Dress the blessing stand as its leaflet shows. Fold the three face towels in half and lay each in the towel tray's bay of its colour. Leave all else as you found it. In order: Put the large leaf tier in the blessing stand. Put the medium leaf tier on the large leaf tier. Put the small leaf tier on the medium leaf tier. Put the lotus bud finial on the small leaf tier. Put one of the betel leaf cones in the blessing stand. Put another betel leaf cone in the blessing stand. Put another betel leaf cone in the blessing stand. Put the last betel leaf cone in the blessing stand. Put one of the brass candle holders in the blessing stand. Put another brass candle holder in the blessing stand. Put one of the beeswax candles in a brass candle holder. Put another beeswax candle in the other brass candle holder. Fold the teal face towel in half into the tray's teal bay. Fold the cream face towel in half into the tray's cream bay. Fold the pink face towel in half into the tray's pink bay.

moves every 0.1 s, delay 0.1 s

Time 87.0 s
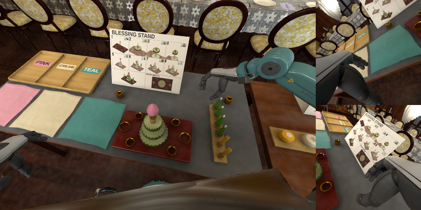C555 R550604339474595484458504590046t515517624i521577625m504577625e620566271 L395617280500600500514500401096t515512623i521394624m504394625e398590187 E492555

R532510512503501496500t500499500i500501500m500501500
R532510512504501495500
R532510512504501495500
R531513511504501495500
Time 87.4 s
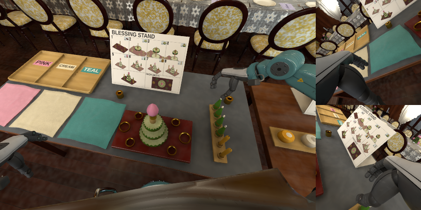C555 R564608345479597489459502591046t515517624i521578625m504578625e623562268 L395617280500600500514500401096t515512623i521394624m504394625e398590187 E492555

R526520510503501496500
R520527508502501497500
R511532505e499501502
R504535502e500492507
